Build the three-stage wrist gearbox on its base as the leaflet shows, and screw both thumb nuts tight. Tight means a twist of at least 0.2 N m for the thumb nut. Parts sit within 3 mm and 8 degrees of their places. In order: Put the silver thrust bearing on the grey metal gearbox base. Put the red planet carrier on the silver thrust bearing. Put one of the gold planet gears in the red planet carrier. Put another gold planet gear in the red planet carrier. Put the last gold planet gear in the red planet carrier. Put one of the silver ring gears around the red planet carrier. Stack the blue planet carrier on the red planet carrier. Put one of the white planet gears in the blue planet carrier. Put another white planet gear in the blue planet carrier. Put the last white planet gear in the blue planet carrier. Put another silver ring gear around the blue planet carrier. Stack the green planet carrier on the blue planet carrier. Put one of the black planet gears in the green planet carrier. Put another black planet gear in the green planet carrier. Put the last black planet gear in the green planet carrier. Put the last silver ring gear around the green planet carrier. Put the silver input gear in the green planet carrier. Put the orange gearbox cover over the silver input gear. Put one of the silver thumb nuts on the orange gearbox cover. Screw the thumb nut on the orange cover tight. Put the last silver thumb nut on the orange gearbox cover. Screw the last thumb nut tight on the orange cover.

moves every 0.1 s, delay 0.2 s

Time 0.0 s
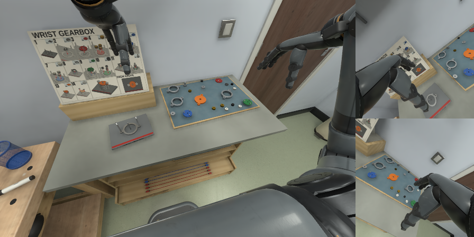C549 R580552345500600500474500597096t517487622i529606624m506607625r482607621e612580280 L462538339500600500526500403096t517513622i529394623m506393625r482393621e396519272 E486550

hold
B500500505
B500500517
B500500534
R497499500 L497500500 B500500549
R496499501 B500500560
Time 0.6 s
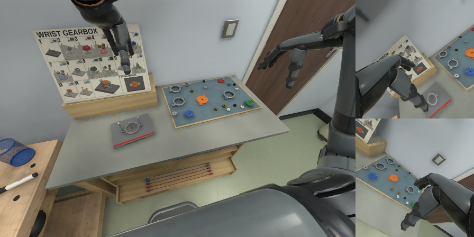C549 R580552345499600500474500597096t517487622i529606624m506607625r482607621e612580279 L462538339500600500526500403096t517513622i529394623m506393625r482393621e396519274 E486550

L497500499 B500500567
B500500570
B500500568
B500500562
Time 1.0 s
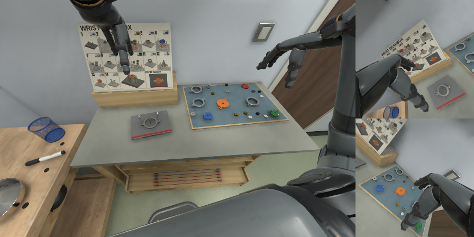C549 R580552345500600500474500597096t517487622i529606624m506607625r482607621e612580280 L462538339500600500526500403096t517513622i529394623m506393625r482393621e396519272 E486550

B500500552
B500500539
R501500499 B500500523
L503500500
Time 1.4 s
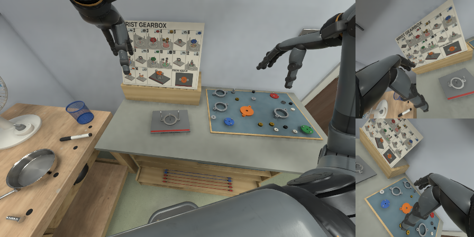C549 R580552345500600500474500597096t517487622i529606623m506607625r482607621e613580279 L462538339500600500526500403096t517513622i529394623m506393625r482393621e397519274 E486550

R503501499
hold
hold
R499499500
